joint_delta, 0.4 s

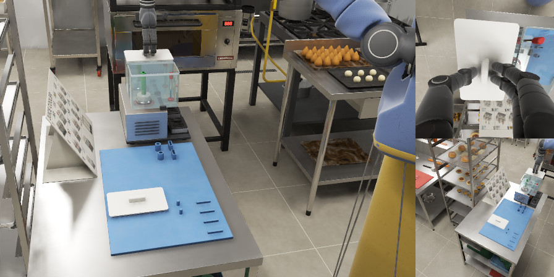R joints 21 123 -78 66 -50 50 10, 82 -1162 334, 1 3 -100, 69 72 3, 26, tips 0 -25 177, 15 23 178, -15 23 178. Torso joints 836. Base. Camera 1535 -42 1000, -75 -42 -51, -51 86 6

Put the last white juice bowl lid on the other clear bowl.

R494505504498497508497503t500499500i500502500m500502500 B500500500
